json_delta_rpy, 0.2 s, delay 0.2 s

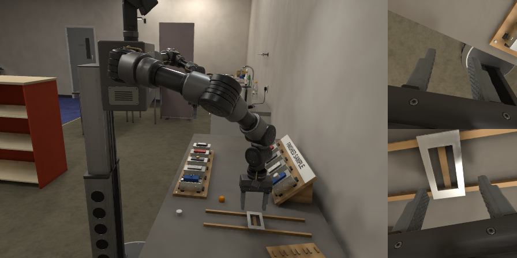R 545 -367 66, 0 0 -100, -100 8 0, 68. L 357 467 205, 0 0 -100, 2 -100 0, 45. Base. Camera 277 -1206 619, 4 96 -29, 100 -4 2

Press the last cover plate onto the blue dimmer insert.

{"right": {"position": {"x": -0.1, "y": -0.8, "z": -3.9}, "rotation": {"roll": -0.3, "pitch": -0.1, "yaw": -0.9}}}
